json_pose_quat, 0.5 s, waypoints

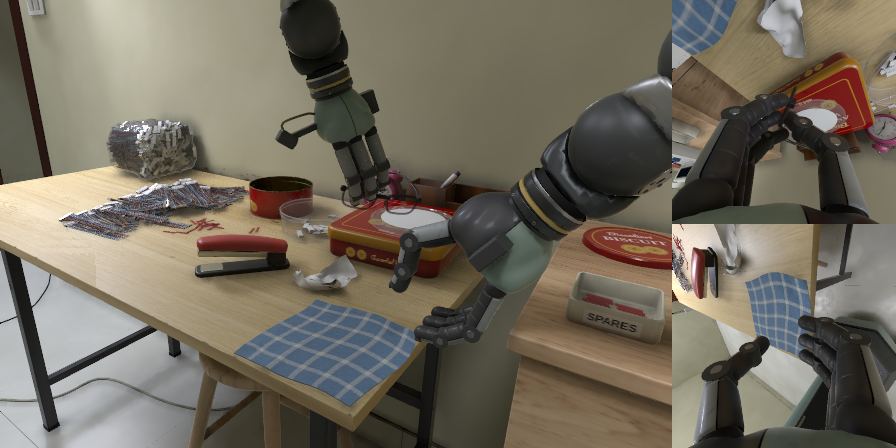R 504 -14 83, -1 64 -77, 0 -77 -64, 33, tips 0 -26 145, 23 25 147, 0 25 147, -23 25 147. L 666 149 143, 28 -23 -93, 62 78 -1, 0, tips 0 8 144, 23 -4 146, 0 -9 147, -23 1 144. Camera 106 -171 314, 79 52 -33, 56 -83 2
{"right": {"position": [0.504, -0.014, 0.083], "rotation": [0.340, -0.940, -0.004, 0.004], "gripper": 0.033, "thumb": [0.000, -0.026, 0.145], "index": [0.023, 0.025, 0.147], "middle": [0.000, 0.025, 0.147], "ring": [-0.023, 0.025, 0.147]}, "left": {"position": [0.666, 0.149, 0.143], "rotation": [0.174, 0.325, 0.927, -0.064], "gripper": 0.000, "thumb": [0.000, 0.008, 0.144], "index": [0.023, -0.004, 0.146], "middle": [0.000, -0.009, 0.147], "ring": [-0.023, 0.001, 0.144]}}

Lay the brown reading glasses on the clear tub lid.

{"right": {"position": [0.504, -0.014, 0.084]}, "left": {"position": [0.750, 0.126, 0.137], "rotation": [0.181, 0.255, 0.949, -0.048], "thumb": [0.000, -0.002, 0.140], "index": [0.023, 0.000, 0.144], "middle": [0.000, 0.007, 0.140], "ring": [-0.023, 0.001, 0.143]}}
